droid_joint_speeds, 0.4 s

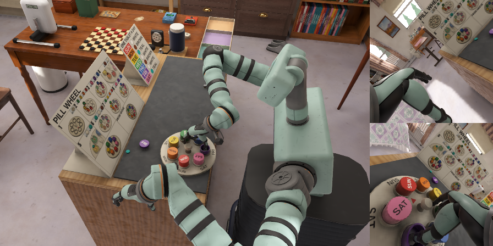R joints 120 36 -80 125 110 -121 161, 436 21 45, 1 0 -100, 100 -9 1, 48, tips 13 -2 104, 13 80 104, 5 37 63. L joints 74 101 -34 112 114 -87 63, 540 360 150, 0 -1 -100, -100 0 0, 81, tips 13 11 103, 18 -87 105, 3 -89 105. Torso joints 113. Camera 325 713 881, 15 -68 -72, -98 -22 1

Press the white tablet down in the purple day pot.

[-0.04, -0.01, -0.02, -0.02, -0.06, 0.01, -0.02, 0.40, 0.000, 0.000, 0.000, 0.000, 0.000, 0.000, 0.000, 0.000, 0.000, 0.00, 0.00, 0.00, 0.00, 0.00, 0.00, 0.00, 0.00, 0.000, 0.000, 0.000, 0.000, 0.000, 0.000, 0.000, 0.000, 0.000, 0.000]
